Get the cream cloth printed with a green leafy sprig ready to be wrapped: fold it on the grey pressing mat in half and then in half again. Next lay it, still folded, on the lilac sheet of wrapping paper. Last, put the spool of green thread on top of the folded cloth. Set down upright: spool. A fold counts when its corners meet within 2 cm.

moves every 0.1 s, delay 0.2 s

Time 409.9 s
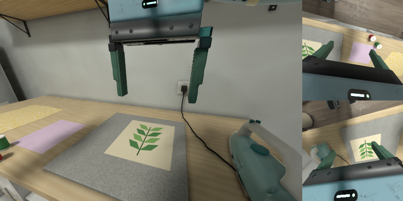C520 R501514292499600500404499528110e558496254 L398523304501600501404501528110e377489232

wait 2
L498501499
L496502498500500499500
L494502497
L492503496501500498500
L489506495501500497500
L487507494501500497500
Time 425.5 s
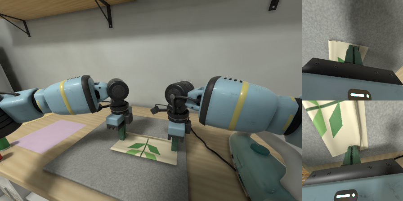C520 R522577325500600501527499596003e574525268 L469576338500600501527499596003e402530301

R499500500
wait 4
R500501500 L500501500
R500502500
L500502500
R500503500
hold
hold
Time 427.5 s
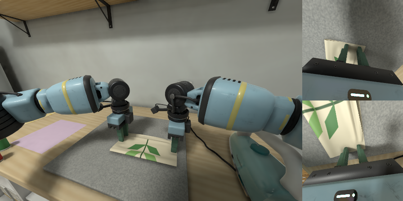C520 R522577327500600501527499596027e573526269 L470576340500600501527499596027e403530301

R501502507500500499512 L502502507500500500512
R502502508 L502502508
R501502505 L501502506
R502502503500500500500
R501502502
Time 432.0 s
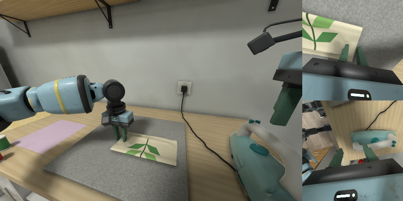C520 R561529286500600500527500596060e610507236 L468576337504600499404504526023e399527299

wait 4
L500501501
L500502501
L500503501
L500504501
L501505501500500500495
L502505501
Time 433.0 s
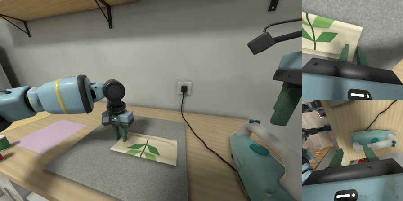C520 R561529286500600500527500596060e610507236 L468576337504600499404504526023e399527299

L502505500500500500493
L503504500
L502505500499500499495
L503505500
L503505500500500499495
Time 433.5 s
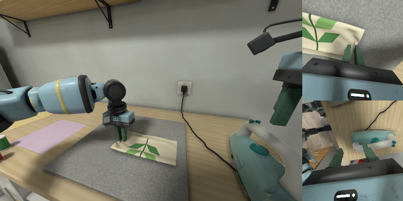C520 R561529286500600500527500596060e610507236 L469576337505600499404505527005e400527299

L504505499500500499500
L504505499
hold
L502504499
hold
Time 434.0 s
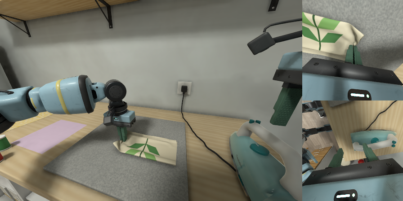C520 R561529286500600500527500596060e610507236 L470576337506600499404506526001e400527299

L502504500499500499500
hold
hold
L505493499501499504500
L510482497502498507500
L517472496503499509500
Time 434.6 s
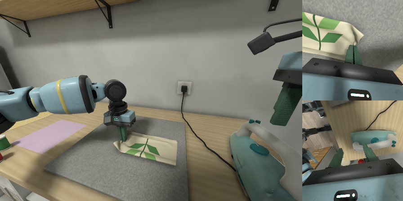C520 R561529286500600500527500596060e610507236 L471575336505600499403505526001e402526299

L522469494503500509500
L526471493503500510500e539476501
L529475493503500511500e543477499
L532481492503500512500e549481499
L535488491503500512500e552486498
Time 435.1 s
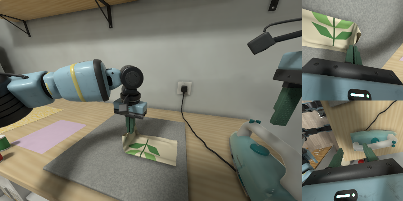C520 R561529286500600500527500596060e610507236 L483560333487599504404486525001e421515301

L536496491504500512500e553491496
L537503491504500511500
L536509491503500510500
L534514491502500509500
L533519492502500507500
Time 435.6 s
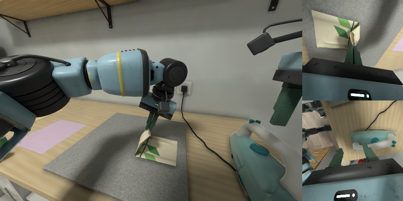C520 R561529286500600500527500596060e610507236 L503559328466594509409465523001e449512299

L530521493502500504500
L523520494e525511496
L516516496e516506496
L509509498
hold
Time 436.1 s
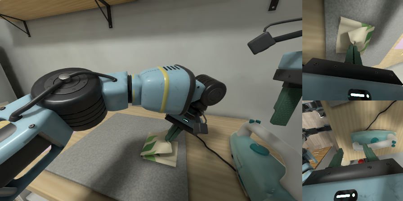C520 R561529286500600500527500596060e610507236 L517569324459591511412458522001e466518296

hold
hold
hold
hold
L501505497
L502510495
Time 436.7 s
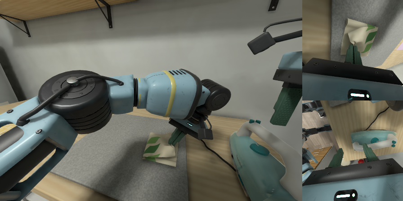C520 R561529286500600500527500596060e610507236 L518570324459591511412458522001e467518296

L503510495
L502507497500500500512
L501502498
L500498499500500500507
L499492502499498496500
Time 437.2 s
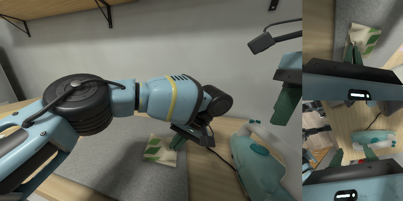C520 R561529286500600500527500596060e610507236 L519573322459591511412458522013e467520296

L495489505498495490497
L484492511497490482500
L476498516497488477500
L482501512498491484500
hold
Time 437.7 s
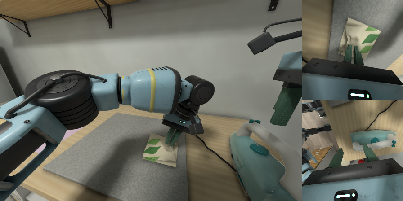C520 R561529286500600500527500596060e610507236 L513570327481598504403481512007e450518302

hold
L500500500500500500500
hold
L500500500500503500500
L503500497498517499500e498499500
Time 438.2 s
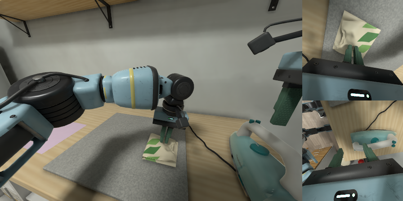C520 R561529286500600500527500596060e610507236 L511570328486599503401486509007e446519303

L504500494496531498500
L504499494496537497500
L504500494496539497500e492506503
L504500493496539497500e494503502
L504499493496539497500
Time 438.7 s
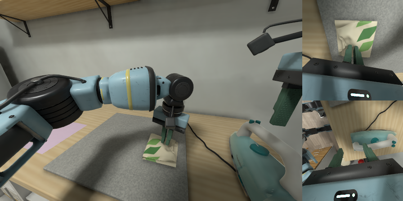C520 R561530286500600500527500596060e610507236 L513570325492600503419492558007e443521304

L504500494496538497500
L504502494496537497506
L504507494497530498500
L503512495498521499500e497507502
L501515497499511499500
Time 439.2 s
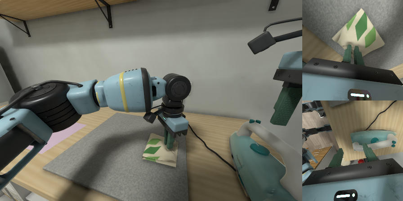C520 R561529286500600500527500596060e610507236 L515571321500600500478500597013e441525305

L500513499500503500496
L500508500500500500500
hold
hold
hold
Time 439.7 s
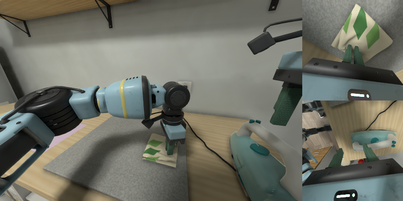C520 R561529286500600500527500596060e610507236 L516576321500600499484501599009e440527306

hold
L500501500
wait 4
L500502499500500500511
L500502497
L501502495500500500520
L501502493
L502502492500500500511
L501501492
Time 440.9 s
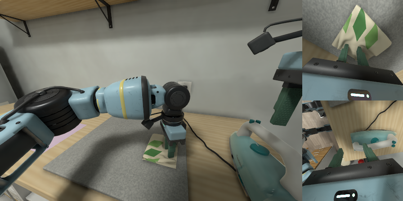C520 R561529286500600500527500596060e610507236 L516576319500600499483501599030e440527306

L501501493499500500512
L501502493
L501502494
hold
L501501498500501500500
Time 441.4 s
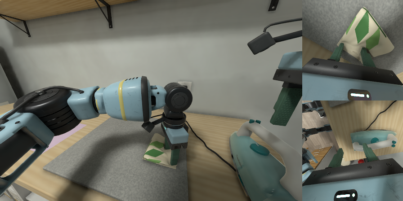C520 R561529286500600500527500596060e610507236 L516576316500600499483501599053e440527306

hold
hold
hold
hold
L500492500
L500483501500498500496
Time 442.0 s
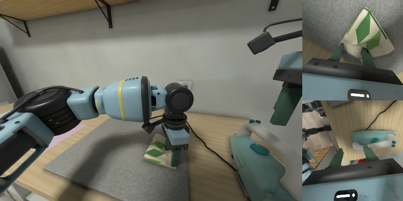C520 R561529286500600500527500596060e610507236 L516575316500600499484501599053e440527306

L501481504500489500500
L501485507500480500497
L501487509501476500500e504489496
L501488510501475500497e504487495
L501488510500474500500
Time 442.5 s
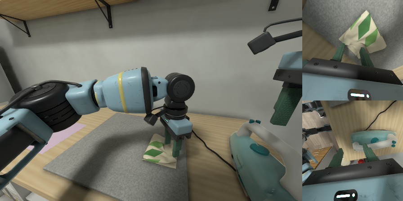C520 R561529286500600500527500596060e610507236 L517567319500600500455500589043e441523304

L502489510500474500497
L501489510501474500500
L501490509501476500500
L500494505500486500500
L500498502500495500500
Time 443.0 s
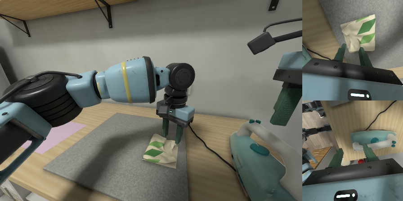C520 R561529286500600500527500596060e610507236 L517561324500600500422500562040e444518303

hold
hold
L501511496501490502487
L502522493502479504477e504500499
L502526492503477504500
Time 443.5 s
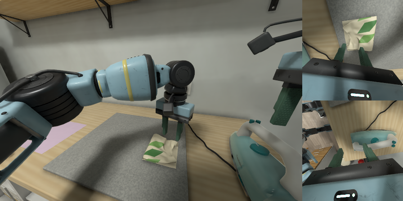C520 R561529286500600500527500596060e610507236 L518562323499600500415499553033e445519303

L501525493502480503500
L501522496501489502500
L501517499
L500509499
hold
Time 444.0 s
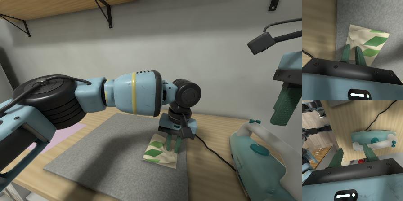C520 R561529286500600500527500596060e610507236 L518575321493600502404493528017e447521303

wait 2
L500501500
hold
L500502501
hold
L500502500500499500494
L501502500
L501501500500500500497
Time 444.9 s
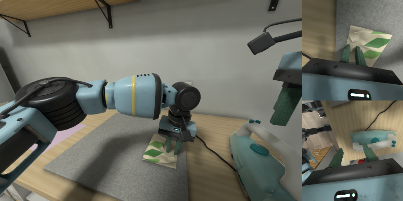C520 R561529286500600500527500596060e610507236 L518576321493600502404493528011e447522304

L501502500
L501502500500500500497
L502502500
hold
L502502500
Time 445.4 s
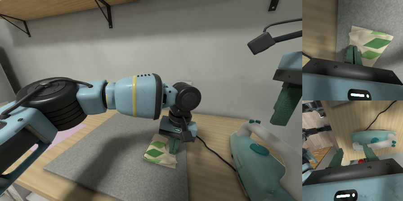C520 R561529286500600500527500596060e610507236 L519576321494600502404493527001e447522304

hold
hold
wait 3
L498491501500500498500
L494480502499500496500
L486473505498500495500
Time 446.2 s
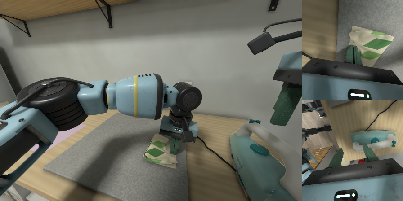C520 R561529286500600500527500596060e610507236 L519575320494600502404493527001e447521303

L479471507498500494500
L475471508498500492500
L473473508497500492500e464494498
L470479510497500492500e463497497
L467486511497500492500e460503497
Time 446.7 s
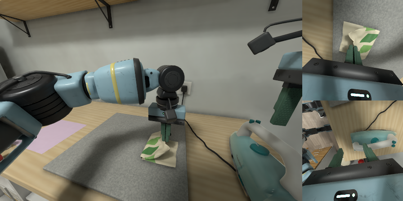C520 R561529286500600500527500596060e610507236 L508559324507600498404508527001e431518303

L464492512497500492500
L463496512497500492500
L465504511497500492500
L465510511497500492500
L466514511498500492500
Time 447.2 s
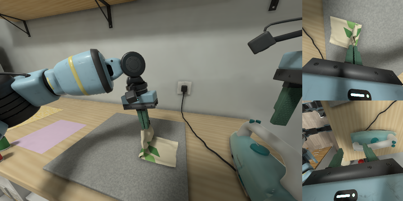C520 R561529286500600500527500596060e610507236 L490555330522597494406522527001e409523301

L467518510498500492500e465517490
L470522509498500494500
L473523509498500497500
L479521507499500498500
L484516505
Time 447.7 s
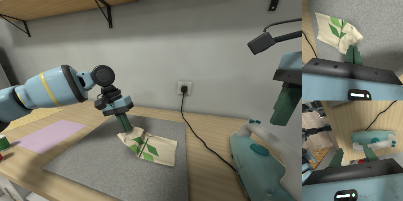C520 R561529286500600500527500596060e610507236 L473565335534593490410536526001e392533297

L491509502
hold
hold
hold
R489505508500500500497
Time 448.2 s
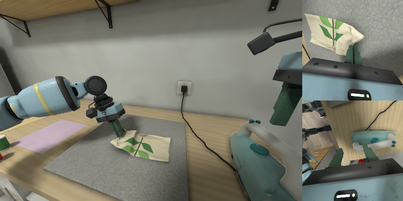C520 R561529286500600500527500596060e610507236 L467570337536593490411537525001e389536295

R478511517
R468516524
R461519528500501500494
R457522532e466502529
R455524534500500500496e461504530
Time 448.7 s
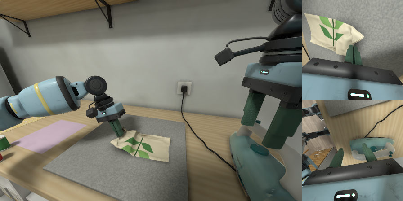C520 R548536295500600500528500596051e600507246 L467570337535593490411537525001e389536295

R455527534e460508529
R457531533501500501497e461511527
R460535533
R462538532501500500496
R463539531 L500501500500500499500
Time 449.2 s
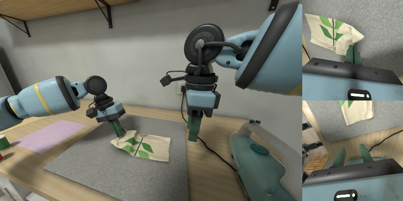C520 R524551313500600500528500596044e579512262 L467570337535593490411537525001e389536295

R466539528
R476538519 L500500500
R487536510
R495528505
R497518502
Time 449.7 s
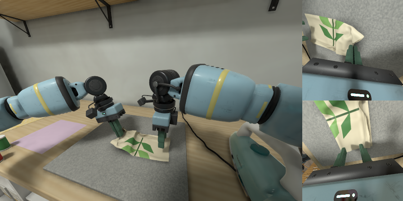C520 R509572325500600500528500596040e562524270 L467570337536593490411538525001e389536295

R499509500
R500503500
hold
hold
R500501500
R500503500
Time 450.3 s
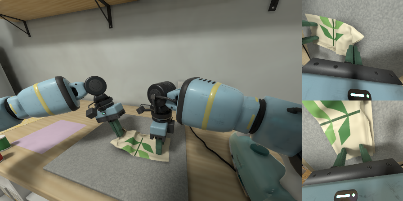C520 R508577326500600500528500596040e562527271 L467570337536593490411538525001e389536295

R500505500
R500500500
hold
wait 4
L499502501498500494500
L497504501496500487500
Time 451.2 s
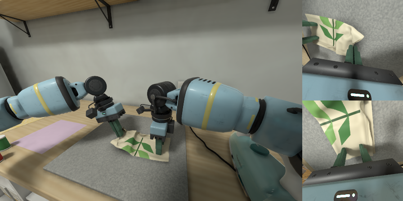C520 R508577326500600500528500596040e562527271 L467570337536593490411538525001e389536295

L495505501496500485500
L496504501496500485500
L497504501496500485500
L496504502496500487500
L495505502
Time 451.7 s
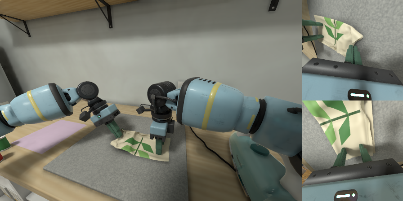C520 R508577326500600500528500596040e562527271 L465572338557581484422559522001e381544291

L495506501500500500500
L497504500
hold
L499501500500500501500
hold
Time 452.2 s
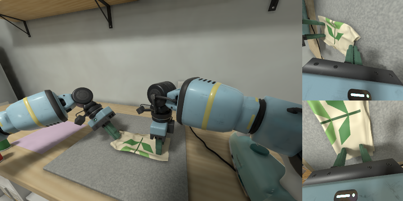C520 R508577326500600500528500596040e562527271 L463574338563576483427565521001e380546290

hold
R500488500 L499499500500500500509
R502475499 L498495501
R508468493 L494490502500498502500
R516468487 L493485502500496505500
R525462481 L498488500499489512500e504484502
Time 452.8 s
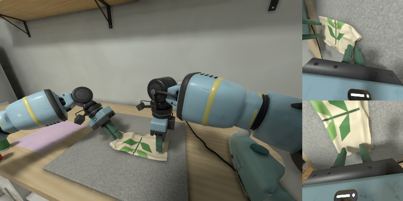C520 R509570325500600500528500596040e563523270 L463573339562577483426564521010e380545290

R529457478 L504493499498482519500e509479505
R533457474 L506495498499478522500e514478507
R536461472499500500507 L506496497499478523497e519476509
R540469469 L506496495498478523500
R544475467499500500506 L507496495498477523500
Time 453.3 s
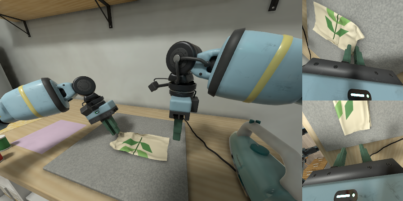C520 R524549314500600501528499596041e580511261 L463568338540592496408540495010e386535293

R545478465 L507497495499477523500
R545479465500500500505e540493468 L506500495499478521500
R544479466e536494467 L508507496499478513500
R540482469e531498470 L511511496499480504500
R531486475 L507509497500487500500
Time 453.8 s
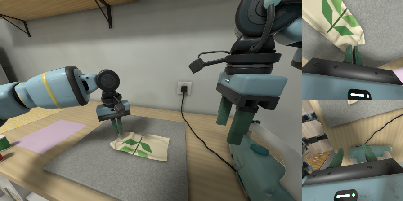C520 R548535295500600501528499596058e603507244 L467567335501600500411501455005e401525299

R523490482 L502504499
R512494491
R503498498499500500503
hold
hold
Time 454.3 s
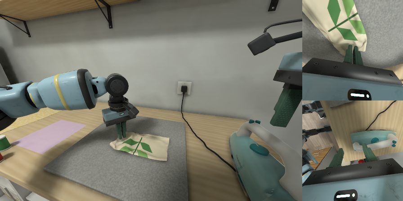C520 R561529285499600501528499596058e610508237 L469571335499600500419499441005e402525299

hold
R500500500
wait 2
L501507500
L501513500
L500514500
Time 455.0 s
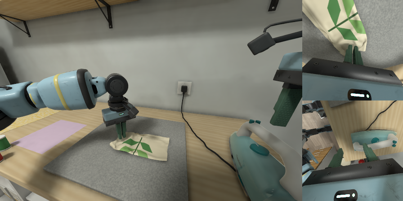C520 R560529285499600500528500596061e610508237 L469572335499600500419500442005e402526299

L500510500
L500506500500500500497
hold
L500501500499500500507
hold
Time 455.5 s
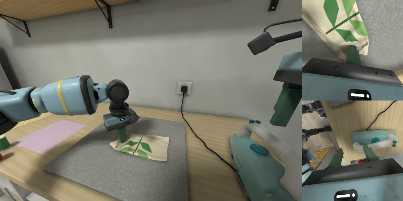C520 R560530285499600500528500596061e610508237 L469576335499600500419500442000e401528300

hold
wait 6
L500502500
L499502499500500500512
L497502497
L496502496500500500517
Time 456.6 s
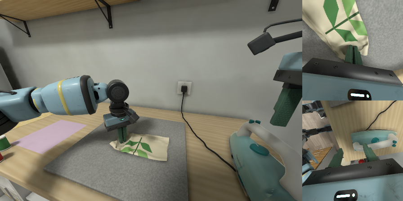C520 R560530285499600500528500596061e610508237 L469576334499600499419499442012e401528300

L494502496
L494502496500500500513
L493502496
L494502496500500500514
L494502495
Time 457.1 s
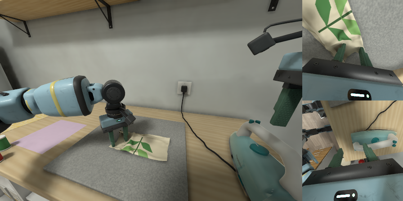C520 R560530285499600500528500596061e610508237 L466576332500600500419500442048e398528298

L494502496500500501513
L493501495
L495502497
L497502498
hold
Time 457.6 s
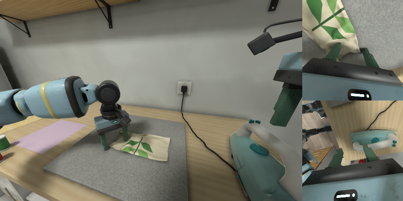C520 R560530285499600500528500596061e610508237 L463576330500600500419500441068e394529297

hold
hold
L500492501499502501493
L500484502499507501484
L501485504500520500500
L502491505500532500492
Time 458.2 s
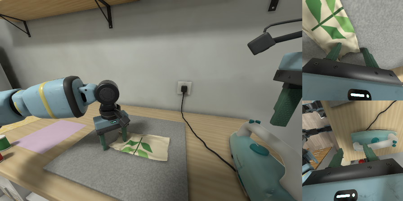C520 R560530285499600500528500596061e610508237 L463574330499600500417499444054e395527297

L502495506500538501500e505498502
L503496506500540501491
L503495506500539500500
L502496507499539500491
L502496507500540501500
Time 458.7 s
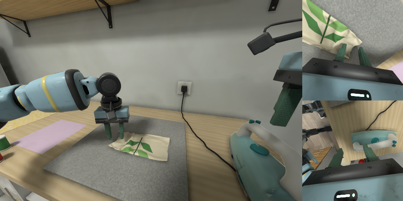C520 R560530285499600500528500596061e610508237 L464569333499600501400499503035e397528298

L504497507500540501491e507499503
L504498505500539500500
L505500504500539500490
R500500500 L507505502500539501500
L509507500500536501500
